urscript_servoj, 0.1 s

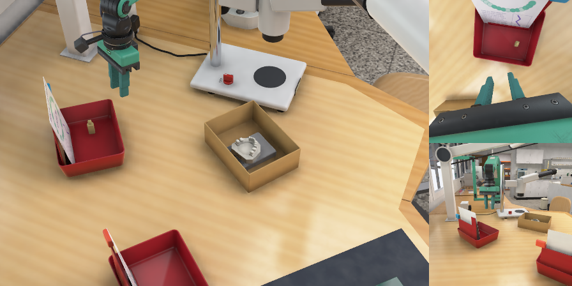R joints 11 43 63 65 20, 611 -114 1057, 15 -3 -99, -50 -86 -5, 32. Camera 1513 496 2024, -62 -25 -74, -36 93 -1
servoj([0.1848, 0.7490, 1.0970, 1.1394, 0.3477])
rq_move(182)

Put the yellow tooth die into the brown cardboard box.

servoj([0.2498, 0.8719, 0.9235, 1.2298, 0.4239])
